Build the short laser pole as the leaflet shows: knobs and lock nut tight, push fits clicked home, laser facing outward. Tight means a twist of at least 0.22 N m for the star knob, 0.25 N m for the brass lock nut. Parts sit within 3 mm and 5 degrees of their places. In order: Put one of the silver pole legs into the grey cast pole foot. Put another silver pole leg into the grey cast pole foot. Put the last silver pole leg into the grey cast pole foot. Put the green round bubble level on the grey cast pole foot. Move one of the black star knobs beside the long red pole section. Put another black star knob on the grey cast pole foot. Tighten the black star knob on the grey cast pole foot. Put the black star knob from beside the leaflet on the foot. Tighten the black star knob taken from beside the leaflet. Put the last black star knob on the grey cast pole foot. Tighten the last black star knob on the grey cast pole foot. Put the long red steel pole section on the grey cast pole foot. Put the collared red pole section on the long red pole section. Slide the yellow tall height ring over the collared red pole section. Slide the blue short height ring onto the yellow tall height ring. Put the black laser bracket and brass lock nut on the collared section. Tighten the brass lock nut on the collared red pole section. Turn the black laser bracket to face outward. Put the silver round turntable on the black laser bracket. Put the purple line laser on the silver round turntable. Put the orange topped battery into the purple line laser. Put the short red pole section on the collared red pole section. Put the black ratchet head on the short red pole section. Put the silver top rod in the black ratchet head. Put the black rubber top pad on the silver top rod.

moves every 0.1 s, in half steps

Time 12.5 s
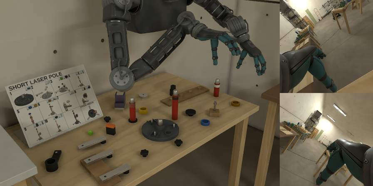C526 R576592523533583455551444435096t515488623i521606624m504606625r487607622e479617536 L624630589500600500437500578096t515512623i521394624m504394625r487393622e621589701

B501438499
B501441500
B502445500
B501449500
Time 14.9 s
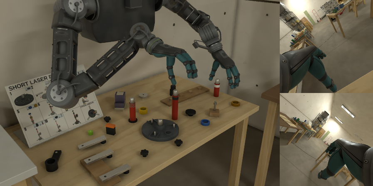C526 R533598489530586459568451446072t515503624i521590626m504591625r488591622e428614497 L585630556500600500437500578096t515512623i521394624m504394625r487393622e580589666

R472532494500470519500t500501500i500499500m500499500r500494500
R475530494500468519500t500512500i500493500m500496500r500494500
R474530493500468519500t500504500i500496500m500495500
R476530491500470519500i500496500m500495500
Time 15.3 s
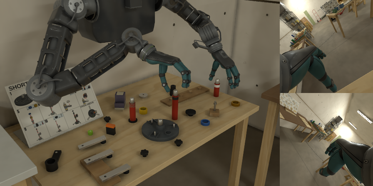C526 R527605488526590465586462465056t515512625i521582626m504584625r488583622e414607491 L585630556500600500437500578096t515512623i521394624m504394625r487393622e580589666

R475532494502468518500t500505500i500497500
R474530493502468518500t501520497i500489499m500495499
R473530491502468518500t500505500i500497500m500497500
R476528491502468518500t500493500i500503500m500499500
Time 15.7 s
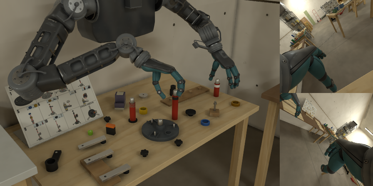C526 R521612486521593471596474487042t515522624i521577625m504580625r488583622e403596485 L585630556500600500437500578096t515512623i521394624m504394625r487393622e580589666

R476530491502468515500m500502500
R474530493504466514500
R472530494504466514500
R474532493504466514500
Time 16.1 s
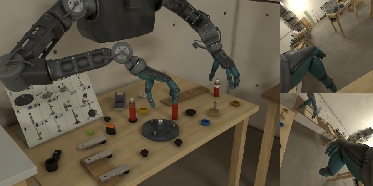C526 R515618485517596478598485512055t515512624i521581625m504582625r488583622e395586481 L585630556500600500437500578096t515512623i521394624m504394625r487393622e580589666

R476532491504468514500
R475532490504468514500
R473532491506466513500
R474532493506466513500
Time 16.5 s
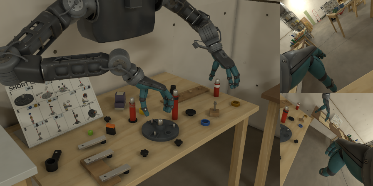C526 R510625483512598485593494536055t515512624i521581625m504582625r488583622e393579478 L585630556500600500437500578096t515512623i521394624m504394625r487393622e580589666

R475532494505466511500
R476532499504464510500
R477532500503464508500
R478532502501464506500
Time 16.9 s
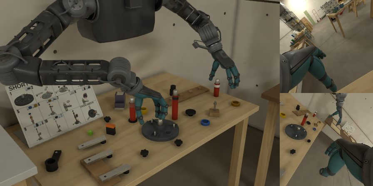C526 R504633483509599490581499559055t515512624i521581625m504582625r488583622e393579478 L585630556500600500437500578096t515512623i521394624m504394625r487393622e580589666

R477532505501464506500
R475532506500464507500
R474532504499464506500
R474532504500464504500
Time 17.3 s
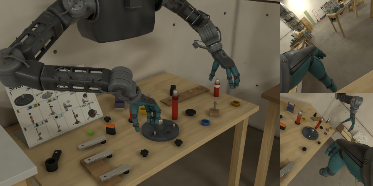C526 R499640484507599492561502579055t515512624i521581625m504582625r488583622e395580478 L585630556500600500437500578096t515512623i521394624m504394625r487393622e580589666

R475534506500464504500
R476534508499464506500
R478534507499464506500
R479532504500464504500
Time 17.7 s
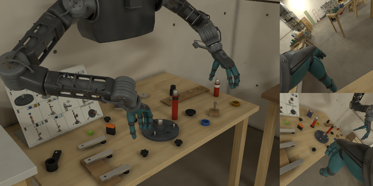C526 R494647485506600493537504593055t515512624i521581625m504582625r488583622e398583478 L585630556500600500437500578096t515512623i521394624m504394625r487393622e580589666

R479532504500464504500
R477532505500464504500
R474532504500464504500
R474532504500464504500e518506496
